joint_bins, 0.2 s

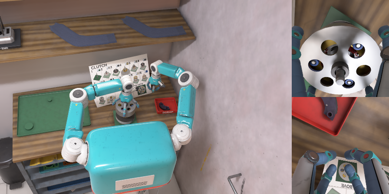R joints 106 47 -119 69 126 -66 -41, 576 -269 127, 0 1 -100, 34 94 1, 24, tips 0 -19 123, 19 0 123, 0 19 123, -19 0 123. L joints 94 15 -70 77 -90 93 -25, 435 -49 154, 0 1 -100, -27 -96 0, 126, tips 0 81 118, 80 0 119, 0 -80 119, -80 0 119. Torso joints 411. Base. Camera -672 176 1555, 63 -20 -75, -21 -97 9

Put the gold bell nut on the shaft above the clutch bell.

128 128 128 128 128 128 128 50 128 128 128 128 128 128 128 128 128 128 128 128 136 129 133 126 134 135 127 255 128 128 128 127 128 129 128 129 129 129 128 129 128 128 128 128
